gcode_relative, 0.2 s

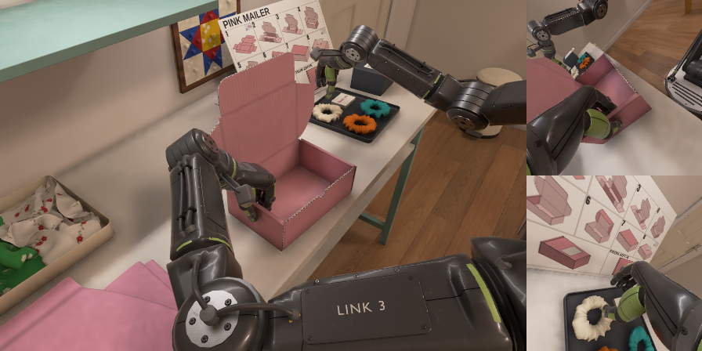R 663 -361 80, 12 -7 -99, 83 -54 14, 42, tips 15 18 124, 21 75 125, 4 76 125, -13 76 122, -28 77 109. L 489 131 57, -1 -5 -100, 15 99 -5, 4, tips 16 -37 124, 21 -57 126, 4 -56 125, -12 -55 121, -28 -54 109. Base. Camera 135 528 596, 50 -58 -64, -76 -65 0

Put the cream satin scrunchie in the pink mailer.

T1 G91 G1 X1.8 Y-1.0 Z-1.6 A0.3 B0.1 C-1.1 S42.2
T2 G91 G1 X0.0 Y0.0 Z0.0 A0.0 B0.0 C0.0 S0.0
